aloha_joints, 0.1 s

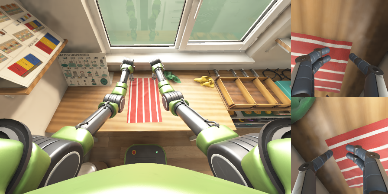R joints -13 47 48 -20 -59 -149, 780 -92 835, 0 0 -100, -97 23 0, 32, tips 0 -25 145, 12 24 147, -12 24 147. L joints -9 44 53 -10 -60 -164, 772 133 834, -3 -1 -100, 99 10 -3, 47, tips 0 33 146, 12 -32 147, -12 -30 147. Torso joints 557. Base. Head 0 58. Camera 105 0 1549, 53 0 -85, 0 -100 0
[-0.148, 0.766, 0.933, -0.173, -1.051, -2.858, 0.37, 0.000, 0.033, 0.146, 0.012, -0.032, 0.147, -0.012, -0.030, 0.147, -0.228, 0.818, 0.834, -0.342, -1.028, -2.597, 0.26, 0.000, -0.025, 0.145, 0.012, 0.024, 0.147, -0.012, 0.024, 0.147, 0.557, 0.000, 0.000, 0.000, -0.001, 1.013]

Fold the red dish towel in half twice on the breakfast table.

[-0.151, 0.764, 0.935, -0.178, -1.037, -2.853, 0.28, 0.000, 0.027, 0.146, 0.012, -0.026, 0.147, -0.012, -0.025, 0.147, -0.228, 0.818, 0.835, -0.342, -1.028, -2.597, 0.26, 0.000, -0.025, 0.146, 0.012, 0.024, 0.147, -0.012, 0.024, 0.146, 0.557, 0.000, 0.000, 0.000, -0.001, 1.013]
